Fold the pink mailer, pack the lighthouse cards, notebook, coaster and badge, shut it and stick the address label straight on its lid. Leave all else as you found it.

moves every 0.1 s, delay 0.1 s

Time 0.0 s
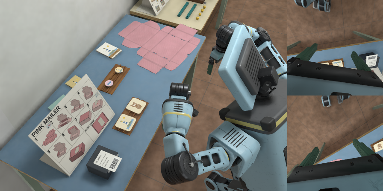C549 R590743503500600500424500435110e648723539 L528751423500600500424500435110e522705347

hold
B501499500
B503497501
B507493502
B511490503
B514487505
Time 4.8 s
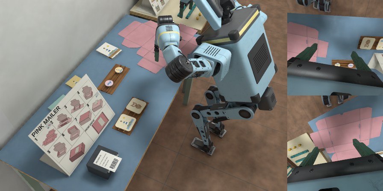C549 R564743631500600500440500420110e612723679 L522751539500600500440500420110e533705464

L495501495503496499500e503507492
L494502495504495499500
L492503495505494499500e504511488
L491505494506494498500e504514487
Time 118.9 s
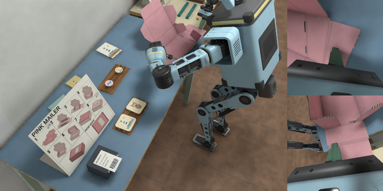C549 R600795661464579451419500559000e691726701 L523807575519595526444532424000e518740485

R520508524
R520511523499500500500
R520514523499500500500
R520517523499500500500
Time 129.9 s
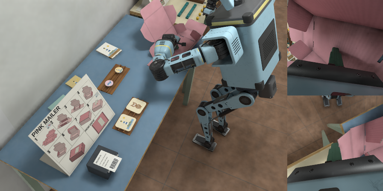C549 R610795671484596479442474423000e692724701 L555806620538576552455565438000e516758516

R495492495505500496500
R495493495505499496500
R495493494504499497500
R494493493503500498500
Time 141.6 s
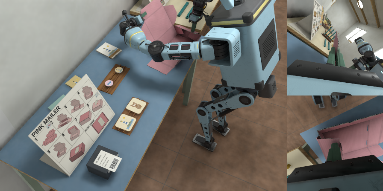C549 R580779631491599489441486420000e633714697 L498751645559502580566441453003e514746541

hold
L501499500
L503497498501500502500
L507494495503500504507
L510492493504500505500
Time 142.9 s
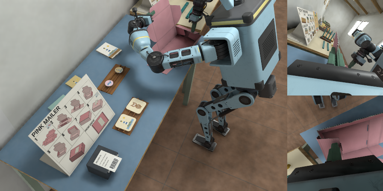C549 R580779631491599489441486420000e633714697 L513742635559501581577467445003e512749520

L520495486506500508500
L519497487505501508500
L517498488505501507500
L515499489504500506500
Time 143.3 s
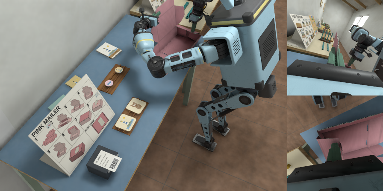C549 R580779631491599489441486420000e633714697 L521739629558501581580483443003e513749512

L511499492503500505500
L507500495502500503500
hold
L501501499
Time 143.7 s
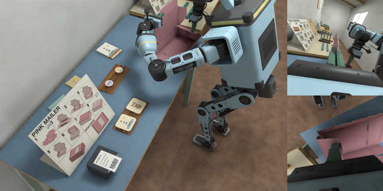C549 R580779631491599489441486420000e633714697 L526739625558501581581492442003e514750507

hold
L500501500500500500500
hold
R501501501500500499514
R502501502500499499510
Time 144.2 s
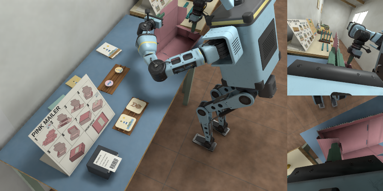C549 R580779631491599489441486420000e633714697 L527739625559501581581492442003e514750507

R503502503500499499515
R503503503500500500500
R503503504500500500516
R503503504
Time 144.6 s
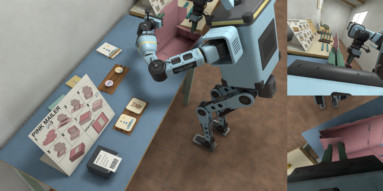C549 R581780632492599489442486420020e634714698 L527739625559501581581492442003e514750507

R502503503500500500510
R502503504
R502502504500500500509
R502503504
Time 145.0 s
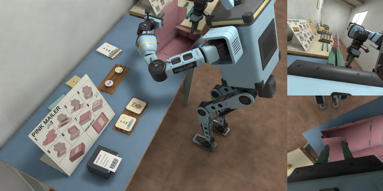C549 R582781634492599489442486420039e636715699 L527739625559501581581492442003e514750507

R502503504500500499509
R503503505
R502503504501501500510
R502504504
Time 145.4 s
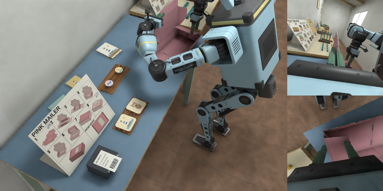C549 R583782635492599488442486420057e638716699 L527739625559501581581492442003e514750507

R502503503500500500509
R502504504
R501504502500500500497
R500505500
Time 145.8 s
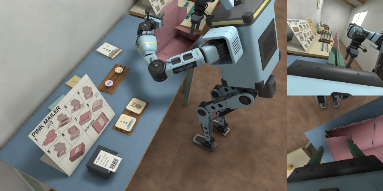C549 R584783637492599488442486420077e640716700 L527739625559501581581492442003e514750507

R499506499
R499507499
R499507499
R499507499
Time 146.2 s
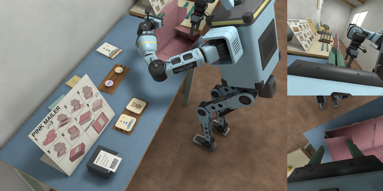C549 R584784636491599488442485420074e639718700 L527739625559501581581492442003e514750507

R499508499
R500508499501500499495
R500508500502500498500
R500500500500500500500 L500500500
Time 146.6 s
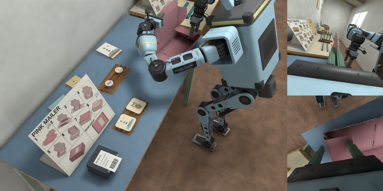C549 R583786636491599488442485420074e638719700 L527739625559501581581492442003e514750507

R500499501500500500506
hold
hold
hold
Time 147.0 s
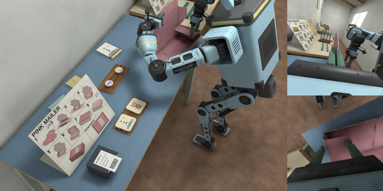C549 R583786636491599488442485420070e638719700 L527739625559501581581492442003e514750506

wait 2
R501503501502500498500
R501505502
R501507502
R501509501501500499503
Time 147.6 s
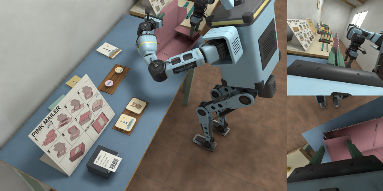C549 R583786636492599489442486420071e638719699 L527739625558501581581492442003e514750506

R501510501502500498500
R500509500502500498495 L501500500500500501500
R500500500500500500500 L500500500500500500500
R501499502501500499500 L499500501500500500500
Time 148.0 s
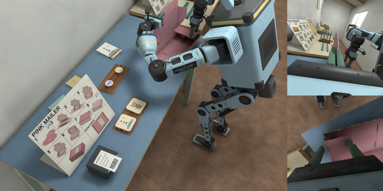C549 R583788635492599489442486420070e637720699 L527739624558501581581493442003e514750506

hold
hold
hold
hold
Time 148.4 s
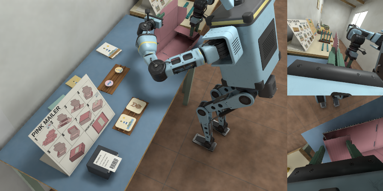C549 R583787636492599489442487420070e637719699 L527739625558501581581493442003e514750507

R501502501501501499507
R503502501501505499500
R504501500501509500508
R506502500500512500500
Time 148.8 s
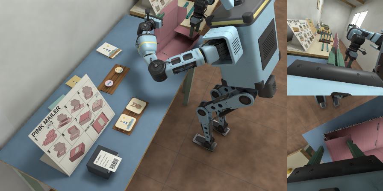C549 R584787636492599490438487423083e638719699 L527739625559501581581493442003e514750507

R506502499499514501500
R506502498500516501500
R505502497500516500500
R504502496500516500500 L500500500
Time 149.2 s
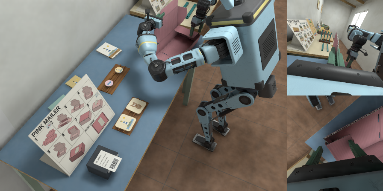C549 R586788635488599491423485437084e640720700 L527738625558501581581493442003e514750507

R503502496500516501500
R503502495500516501500e495500498
R503502495500516500500
R502501494500517500500
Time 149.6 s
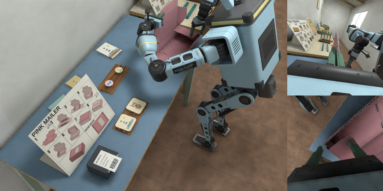C549 R588788633485599494411483457083e639721700 L527738625558501581581493442003e514750507

R502501494500517501500
R501501494500516501500
R500501495500515501494
R499501495500514501500
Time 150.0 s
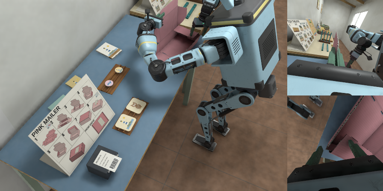C549 R588788631482598498404482480083e636722699 L527738625559501581581493442003e514750507

R498501495500513501495
R497501497500506501500
R498501500500498501496
R498501502499493501500
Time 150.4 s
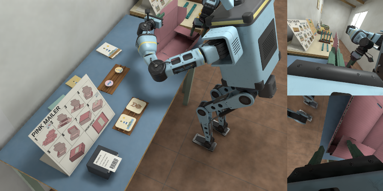C549 R587788630480598500402480492070e633723698 L527738625558501581581493442003e514750507

R498501502499491500496
R497501503500490501500e505496502
R497500503500490501500
R498500502500493501500
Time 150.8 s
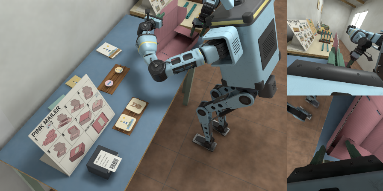C549 R587788631479598497404478480066e635723699 L527738625558501581581493442003e514750507

hold
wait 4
R501501500
hold
hold
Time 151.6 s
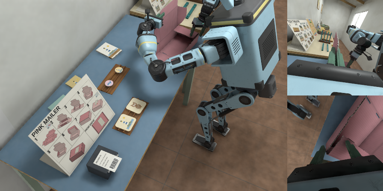C549 R586788631478598496406478476066e637722699 L527738625558501581581493442003e514750507

hold
R500500500500500499500
R500501500499500498500
R500502500499499496500
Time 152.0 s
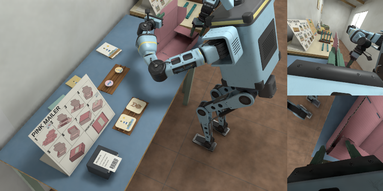C549 R586788631479598496405479476066e637723699 L527738625558501581581493442003e514750507

R500503501500498495500
R500504500501499495496
R499505500502502495500
R499506500502502495500
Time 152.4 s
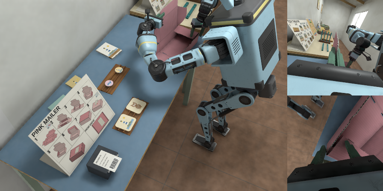C549 R587790631486599496404485475062e635722698 L527738625558501581581493442003e514750507

R500507501501500496500
R500507501501500497497
R500506501501501498507
R500506501500503498500
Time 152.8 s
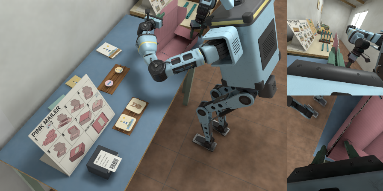C549 R586792631491600498403491476059e632723697 L527738625558501581581493442003e514750507

R500505501500504498500
hold
hold
R500501500
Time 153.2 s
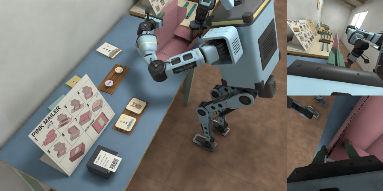C549 R586793631493600498402493480059e631724697 L527738625558501581581493442003e514750507

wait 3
R502501501500499500507
R504501502500497501514
R505501503500495500500
R504501504500492500500
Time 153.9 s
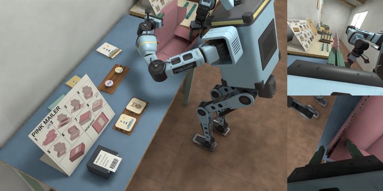C549 R587794632492600498403492478073e632724697 L527738625558501581581493442003e514750507

R503501505500488500500
R501501505501485500500
R500501505501484499500e503494501
R499501505500483499500
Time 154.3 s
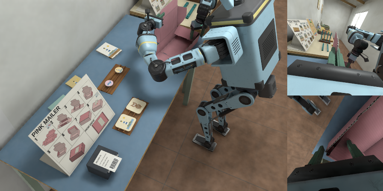C549 R588794634492600497408491462073e634724698 L527739625558501581581493442003e514750506

R498501505500483500500
R498502505500483500495 L500501500500501500500
R497500504500483500500
R497500504500484499493
